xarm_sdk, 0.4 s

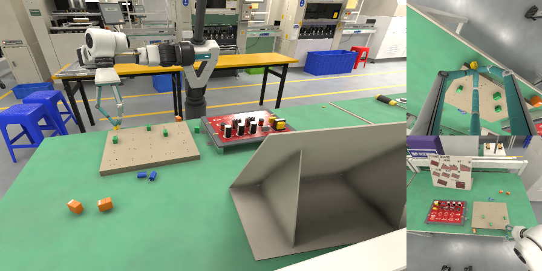R 598 -484 22, 27 0 -96, -1 100 -1, 2, tips 0 -4 200, 12 6 200, 3 3 195. Base. Camera 1366 -376 398, -81 26 -53, 30 95 0
arm.set_servo_cartesian([598.3, -483.5, 22.3, -179.5, 15.5, -179.1])
arm.set_gripper_position(8)
arm.move_thumb(0.0, -3.7, 199.5)
arm.move_index(12.4, 6.0, 199.7)
arm.move_middle(2.6, 3.3, 195.1)
base.move(0.0, 0.0, 0.0)

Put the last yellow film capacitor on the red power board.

arm.set_servo_cartesian([599.7, -483.9, 21.7, -179.5, 13.9, -179.2])
arm.set_gripper_position(28)
arm.move_thumb(0.0, 5.0, 196.3)
arm.move_index(-9.9, -7.5, 189.5)
arm.move_middle(8.4, -5.3, 191.2)
base.move(-0.2, -0.1, 0.0)
